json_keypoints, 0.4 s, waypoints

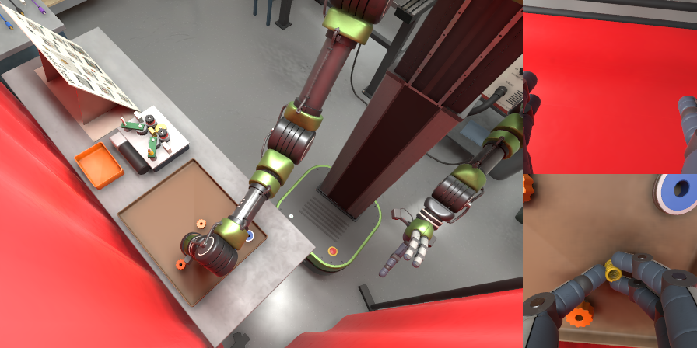R 650 -187 876, 0 0 -100, -15 99 0, 2, tips 0 -11 145, 12 10 147, -12 6 146. L 360 215 1068, 100 0 7, 7 0 -100, 126, tips 0 75 145, 12 -74 147, -12 -74 147. Base. Camera 721 22 1857, -36 -24 -90, -67 74 7
{"right": {"points": [650.7, -187.8, 996.0, 652.0, -198.2, 876.0, 648.7, -176.5, 876.1], "thumb": [0.0, -10.7, 144.8], "index": [11.5, 10.4, 146.9], "middle": [-11.5, 6.3, 146.4]}, "left": {"points": [240.1, 215.1, 1059.8, 365.0, 215.3, 995.5, 354.6, 215.5, 1141.2], "thumb": [0.0, 75.2, 145.4], "index": [11.5, -74.0, 146.6], "middle": [-11.5, -74.0, 146.6]}, "base": [0.0, 0.0, 0.000]}

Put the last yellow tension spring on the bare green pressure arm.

{"right": {"points": [646.8, -205.3, 1057.4, 647.7, -214.8, 937.4, 645.3, -195.0, 937.5], "thumb": [0.0, -2.9, 142.0], "index": [11.5, 2.1, 143.9], "middle": [-11.5, 2.3, 144.4]}, "left": {"points": [239.9, 215.0, 1059.7, 364.9, 215.2, 995.5, 354.3, 215.4, 1141.2], "index": [11.5, -74.1, 146.5], "middle": [-11.5, -74.1, 146.5]}}
